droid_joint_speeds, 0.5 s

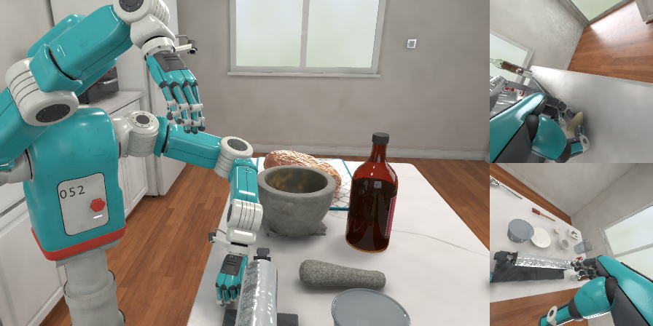R joints 137 -19 -84 25 -91 97 -136, 375 76 371, 0 0 -100, 100 0 0, 63, tips 10 -8 81, 14 69 82, 3 70 83, -8 70 80, -19 69 68. L joints 61 59 -76 97 88 -44 -33, 361 157 3, 6 4 -100, -47 88 0, 5, tips 12 -19 72, 12 -39 73, 4 -29 44, -7 -26 40, -14 -26 36. Torso joints 414. Camera 815 -175 500, -72 59 -36, 63 77 0

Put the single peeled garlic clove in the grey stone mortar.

[0.00, 0.00, 0.00, 0.01, 0.00, 0.00, 0.00, 0.00, 0.000, 0.000, 0.000, 0.000, 0.000, 0.000, 0.000, 0.000, 0.000, 0.000, 0.000, 0.000, 0.000, 0.000, 0.000, 0.25, 0.38, 0.19, 0.47, 0.13, -0.38, 0.32, 1.00, 0.000, 0.000, 0.000, 0.000, 0.000, 0.000, 0.000, 0.000, -0.002, 0.000, 0.000, 0.000, -0.001, -0.002, -0.002, 0.000]
